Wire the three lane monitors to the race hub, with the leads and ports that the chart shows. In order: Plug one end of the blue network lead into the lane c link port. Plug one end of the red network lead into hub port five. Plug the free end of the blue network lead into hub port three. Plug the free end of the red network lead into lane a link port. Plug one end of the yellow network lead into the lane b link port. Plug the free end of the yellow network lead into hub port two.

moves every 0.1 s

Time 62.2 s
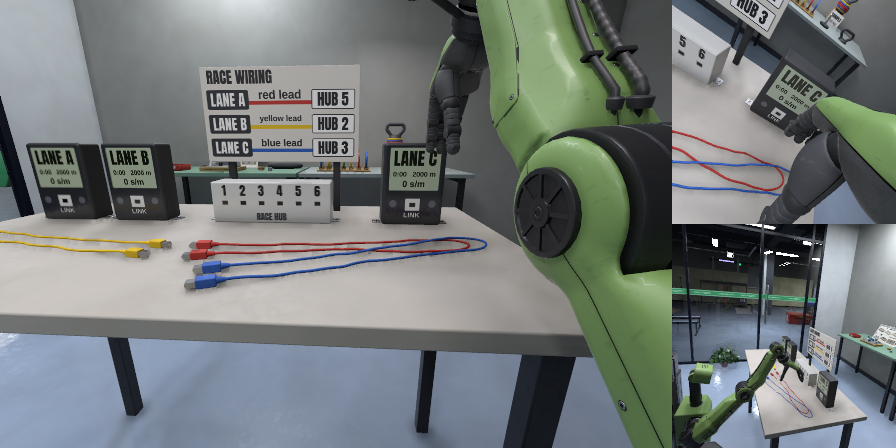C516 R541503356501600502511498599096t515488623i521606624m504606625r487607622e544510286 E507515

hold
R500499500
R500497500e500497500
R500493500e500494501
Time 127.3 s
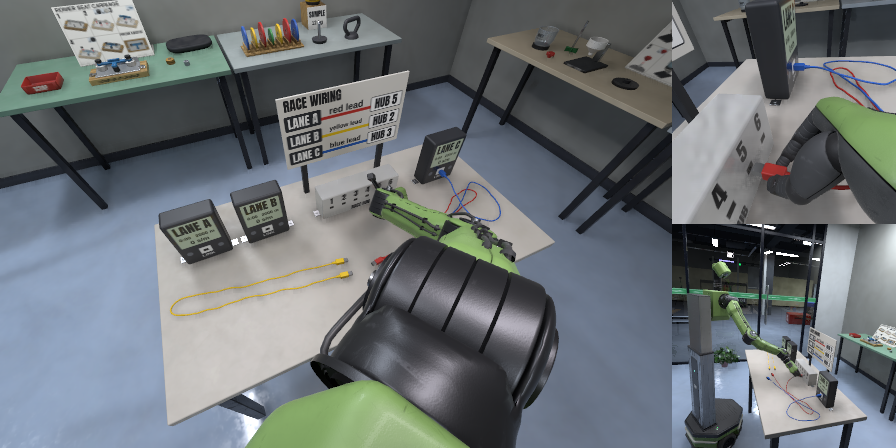C552 R542678416474579556592503539004t517532624i516557626m507545562r490543556e559605318 E446552

R500498503497496493500
R498498505497496494500
R497499505
R497500505499500499500
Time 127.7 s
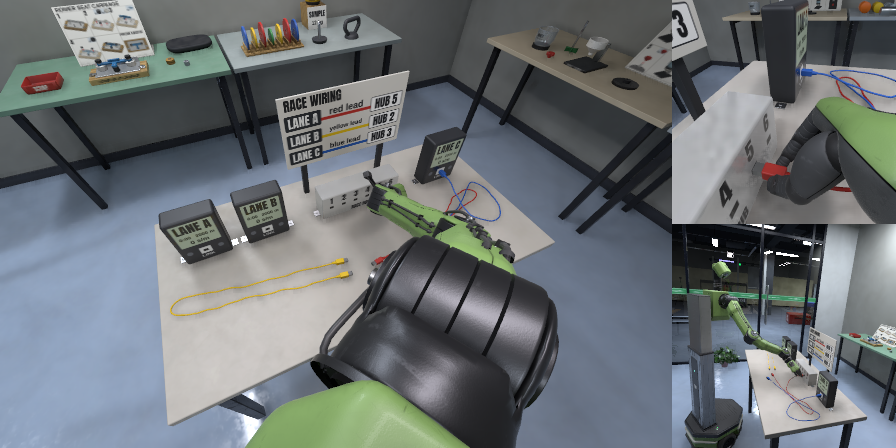C552 R542678418477582552590498543004t517532624i516557626m507545562r490543556e557606320 E446552

R498500504
hold
Rt501516495i503484494
Rt502519494i503481492
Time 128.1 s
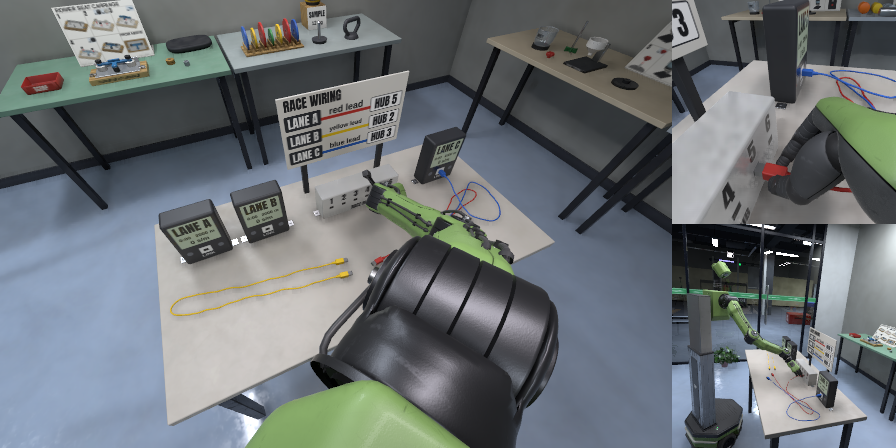C552 R542678419478583552591498542004t516532624i516557626m507545562r490543556e555606320 E446552

Rt502521493i504479491
Rt503525490i505475488
R499499501t504528488i506473486
R498499501
R497499503t503527489
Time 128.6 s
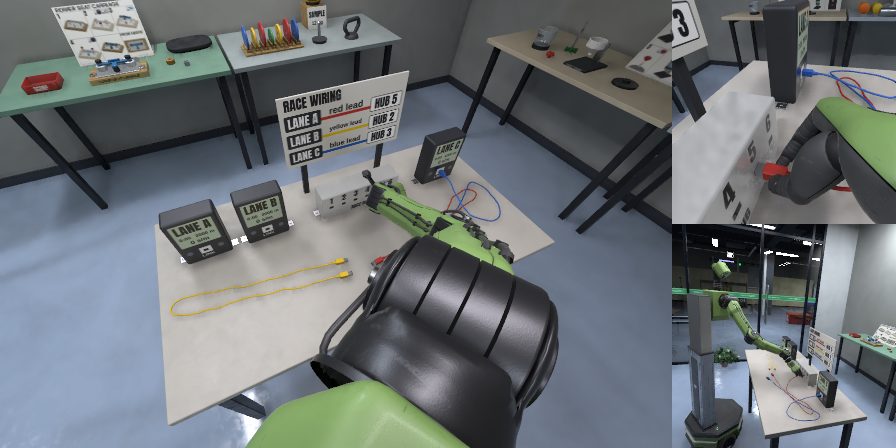C552 R542678419478583552591498542003t516533624i516557625m507545562r490543556e555606320 E446552

R496499505
R495499507
R495500507
R493499508500499501500
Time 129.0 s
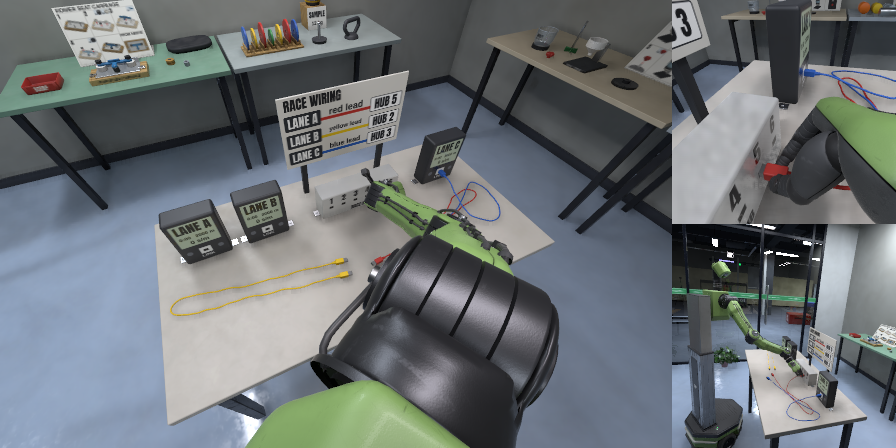C552 R541678421478583551591498542003t514533624i516557625m507545562r490543556e553606322 E446552

R492499509500499501500
R492499508t507526489
hold
R493499507
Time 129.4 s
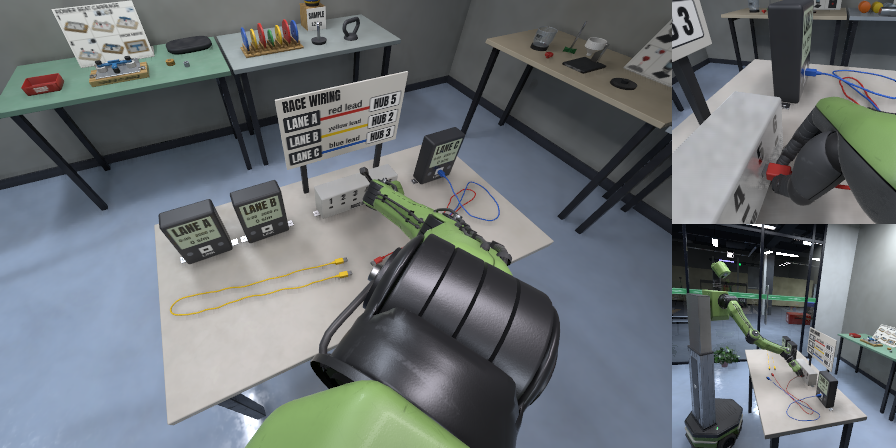C552 R540678422478583551591498542002t513535623i516558626m507545562r490543556e550607323 E446552

Rt505526489
R493499507
R492499508500499501500
R491499509
R493499509
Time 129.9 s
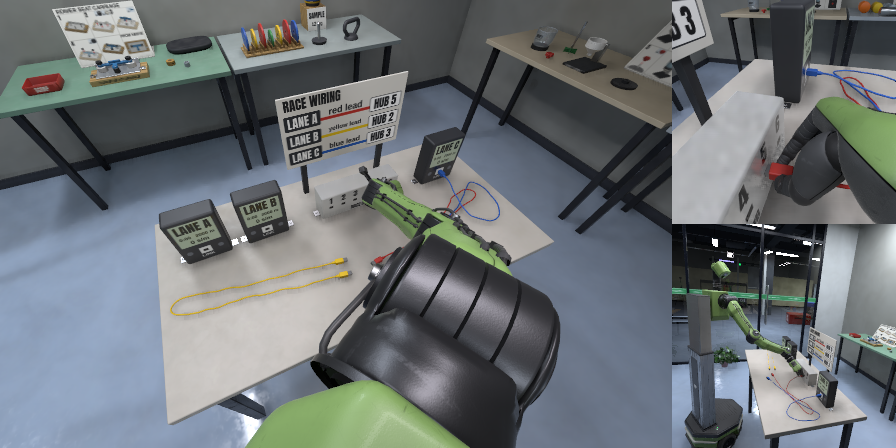C552 R540678422478584550591499542001t510536623i516559626m507545562r490543556e549607324 E446552

R493499508
hold
hold
R492499508
R491498510
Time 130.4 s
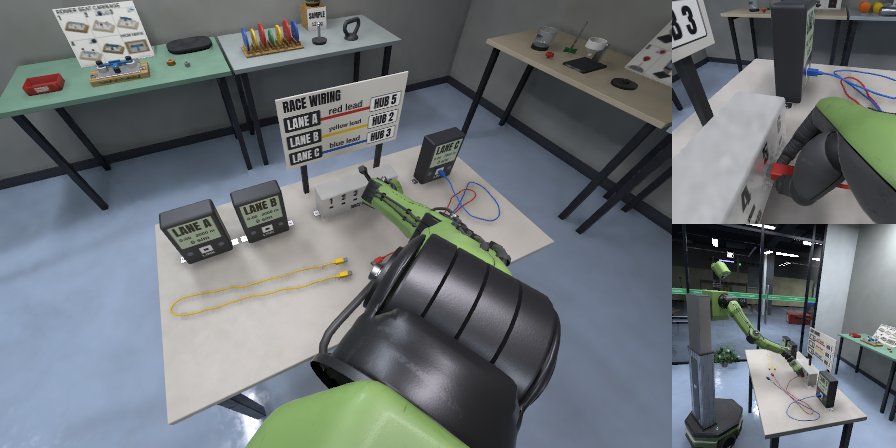C552 R539678423478584550591499542001t509536623i516559626m507545562r490543556e548607324 E446552

hold
R491499508
hold
hold
R495499504t509521492i505472488
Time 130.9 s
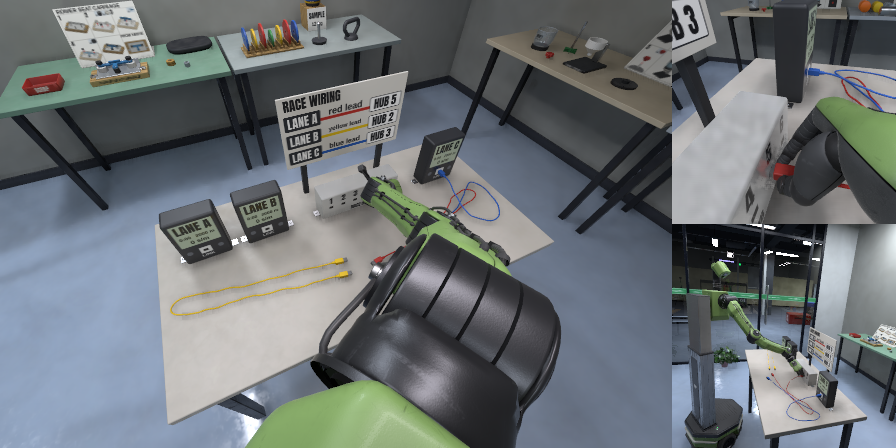C552 R539678423478584550591499542001t508537622i516559626m507545562r490543556e547607324 E446552

R498499501t509517494i504476490
R500499498502499501500t509514496i504479492
R502499495t507512497i502481493
R503499494t504511497i499483494
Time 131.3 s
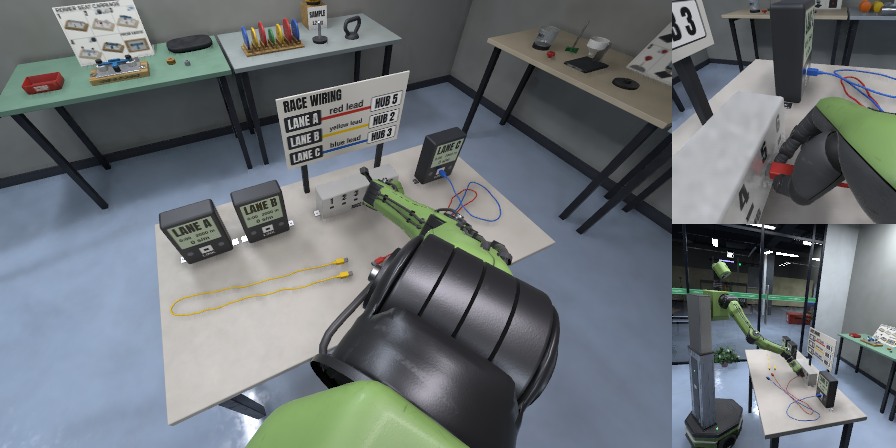C552 R540678421477583551591499542002t512535623i519559626m507545562r490543556e552606321 E446552

R504500492501499500500t503510497i500484494
R505500492t502511497i501486495
Rt500511497i502488496
R502500498500501500500t500509498i501490497
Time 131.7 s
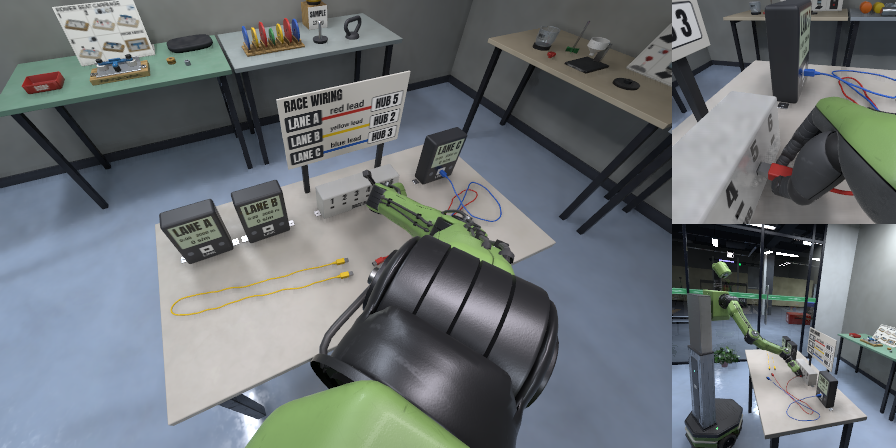C552 R542678419477582552590498543004t512533624i516558626m507545562r490543556e555606320 E446552

Rt501505499i501493498m500500501
R499501500500500500500t502504499i500495499m500499503r500499502
Ri501495498r500499503
R498499500m500499503r500499503
